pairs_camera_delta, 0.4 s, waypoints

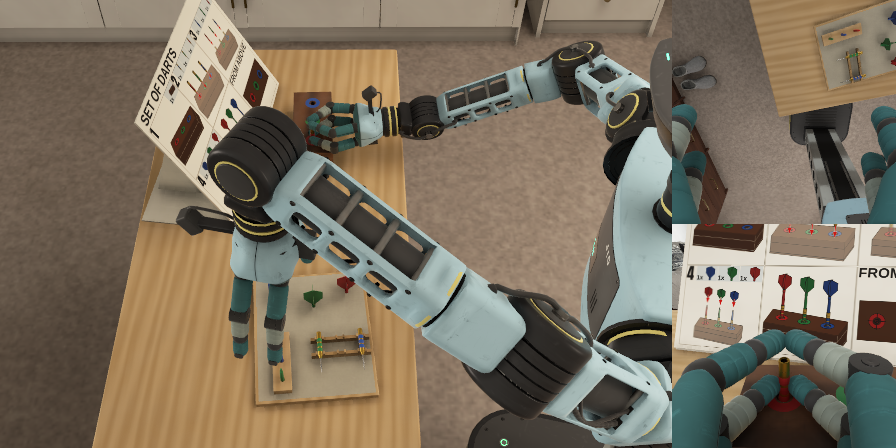R -42 -187 1591, -99 10 2, -7 -77 63, 0, tips 19 -6 131, 19 8 130, -19 10 131, -19 -10 131. L -66 80 875, 1 63 77, 23 -76 61, 112, tips 19 66 131, 19 -66 131, -19 -66 131, -19 66 131. Base. Camera 1194, -1 -63 -78

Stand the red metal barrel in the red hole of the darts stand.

R: position x=+0 y=+0 z=+0 rotation rx=-0.1 ry=-0.1 rz=-0.1 grip=+18 thumb thumb_x=+0 thumb_y=-11 thumb_z=+1 index index_x=+0 index_y=+9 index_z=+1 middle middle_x=+0 middle_y=+7 middle_z=+0 ring ring_x=+0 ring_y=-7 ring_z=+0 | L: position x=+0 y=+0 z=+0 rotation rx=+0.0 ry=+0.0 rz=+0.0 | base forward=+0 left=+0 turn_left=+0.0
